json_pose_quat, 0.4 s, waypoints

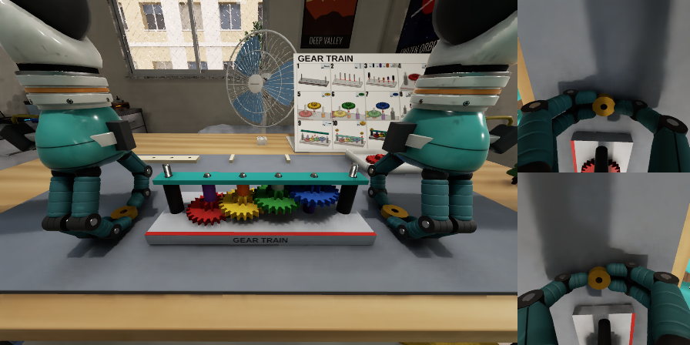R 376 -187 6, 0 0 -100, -100 0 0, 22, tips 0 -27 129, 12 11 131, -12 12 131. L 379 184 7, 0 0 -100, 100 -1 0, 21, tips 0 21 129, 12 -17 130, -12 -16 131. Base. Head 0 26. Camera 191 0 169, 90 0 -44, 0 -100 0
{"right": {"position": [0.376, -0.187, 0.006], "rotation": [0.001, -0.708, 0.707, 0.000], "gripper": 0.022, "thumb": [0.000, -0.027, 0.129], "index": [0.012, 0.011, 0.131], "middle": [-0.012, 0.012, 0.131]}, "left": {"position": [0.379, 0.184, 0.007], "rotation": [0.000, 0.709, 0.705, 0.000], "gripper": 0.021, "thumb": [0.000, 0.021, 0.129], "index": [0.012, -0.017, 0.130], "middle": [-0.012, -0.016, 0.131]}, "base": [0.000, 0.000, 0.000], "head": [0.001, 0.451]}

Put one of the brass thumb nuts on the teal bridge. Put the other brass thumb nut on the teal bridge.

{"right": {"position": [0.377, -0.186, 0.023], "rotation": [0.000, -0.708, 0.707, -0.001], "gripper": 0.005, "thumb": [0.000, -0.018, 0.127], "index": [0.012, 0.008, 0.129], "middle": [-0.012, 0.009, 0.129]}, "left": {"position": [0.379, 0.184, 0.024], "rotation": [-0.002, 0.706, 0.708, 0.000], "gripper": 0.006, "thumb": [0.000, 0.019, 0.128], "index": [0.012, -0.015, 0.130], "middle": [-0.012, -0.013, 0.130]}, "head": [0.003, 0.450]}
